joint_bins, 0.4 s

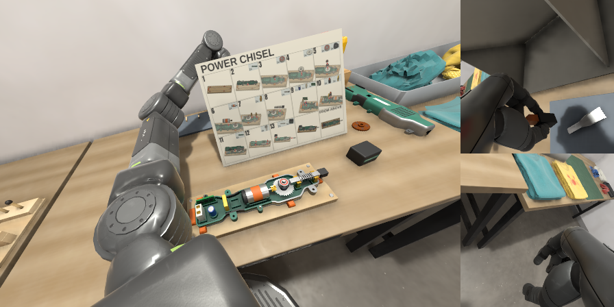R joints 108 68 -58 125 -95 97 -139, 432 -274 153, 2 -9 -100, 98 20 0, 18, tips 15 24 124, 15 70 125, 6 43 74, -10 41 66, -22 39 59. L joints 97 72 -61 56 115 -97 -99, 516 547 75, 34 5 -94, -13 99 0, 3, tips 15 -34 124, 16 -60 125, 6 -45 63, -10 -42 56, -22 -42 51. Torso joints 162. Base. Head 54 39. Camera 142 70 381, 32 63 -71, 80 -58 -16

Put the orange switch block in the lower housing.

128 128 128 127 128 128 127 46 128 128 128 128 128 128 128 128 128 128 128 128 128 128 128 110 182 134 168 147 148 157 0 128 128 128 128 128 128 128 128 128 128 128 128 128 128 128 128 128 128 128 128 128
